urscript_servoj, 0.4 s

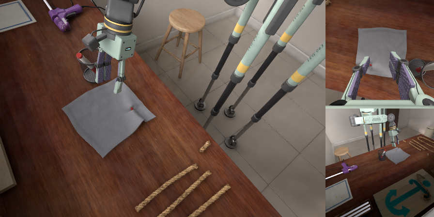R joints 1 104 -83 102 -87 78 46, 569 459 887, 15 30 -94, 84 -54 -4, 50. Torso joints 578. Camera 409 791 1312, 0 -54 -84, -98 -16 10
servoj([0.0239, 1.8198, -1.4557, 1.7829, -1.5151, 1.3585, 0.8092])
rq_move(149)
set_torso([0.578])

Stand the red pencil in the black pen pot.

servoj([-0.2300, 1.7848, -1.5756, 1.4972, -1.4294, 1.4857, 0.7973])
